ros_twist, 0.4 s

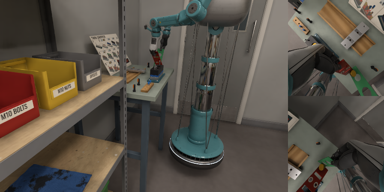R 392 -94 1003, 7 74 -67, 1 -67 -74, 0, tips 15 41 123, 24 49 125, 7 50 125. L 399 98 1006, 0 -73 -68, -4 -68 73, 0, tips 16 -40 123, 22 -52 125, 8 -52 125. Base. Camera 81 1425 1210, 26 -89 -37, -96 -29 3

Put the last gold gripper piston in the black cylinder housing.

right_twist: {linear: {x: 0.025, y: 0.001, z: 0.001}, angular: {x: 0.00, y: 0.00, z: 0.00}}
right_gripper: {position: 0.000}
right_thumb: {thumb_x: 0.000, thumb_y: 0.000, thumb_z: 0.000}
right_index: {index_x: 0.000, index_y: 0.002, index_z: 0.002}
right_middle: {middle_x: 0.001, middle_y: 0.004, middle_z: 0.004}
left_twist: {linear: {x: 0.024, y: 0.000, z: 0.000}, angular: {x: 0.00, y: 0.00, z: 0.00}}
left_gripper: {position: 0.000}
left_thumb: {thumb_x: 0.000, thumb_y: 0.000, thumb_z: 0.000}
left_index: {index_x: 0.000, index_y: 0.000, index_z: 0.000}
left_middle: {middle_x: 0.000, middle_y: 0.000, middle_z: 0.000}
cmd_vel: {linear: {x: 0.000, y: 0.000}, angular: {z: 0.000}}
